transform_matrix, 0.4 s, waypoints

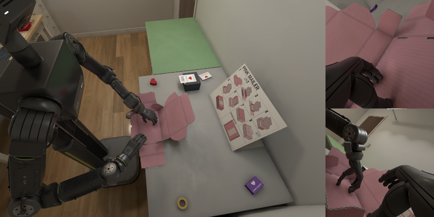R 338 -168 117, 40 49 -77, 50 59 63, 75, tips 13 -5 105, 18 83 105, 3 83 105, -11 83 102, -23 82 89. L 402 -3 15, 0 0 -100, -91 42 0, 40, tips 12 -13 105, 17 -66 105, 3 -65 105, -11 -66 102, -23 -68 92. Base. Camera 443 -480 867, 6 56 -83, 99 -14 -3
right matrix: -0.767 0.502 0.401 0.338 0.642 0.588 0.493 -0.168 0.012 0.635 -0.773 0.117; gripper: 0.075; thumb: 0.013 -0.005 0.105; index: 0.018 0.083 0.105; middle: 0.003 0.083 0.105; ring: -0.011 0.083 0.102; little: -0.023 0.082 0.089
left matrix: -0.418 -0.908 -0.003 0.402 -0.908 0.418 -0.004 -0.003 0.005 0.001 -1.000 0.015; gripper: 0.040; thumb: 0.012 -0.013 0.105; index: 0.017 -0.066 0.105; middle: 0.003 -0.065 0.105; ring: -0.011 -0.066 0.102; little: -0.023 -0.068 0.092
base: 0.000 0.000 0.000

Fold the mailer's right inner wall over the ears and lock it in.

right matrix: -0.728 0.451 0.516 0.308 0.685 0.472 0.555 -0.248 0.006 0.758 -0.653 0.111; thumb: 0.013 -0.004 0.105; little: -0.024 0.082 0.089
left matrix: -0.414 -0.910 -0.003 0.401 -0.910 0.414 -0.003 -0.002 0.004 0.002 -1.000 0.007; gripper: 0.045; thumb: 0.017 -0.010 0.105; index: 0.017 -0.068 0.106; middle: 0.004 -0.067 0.106
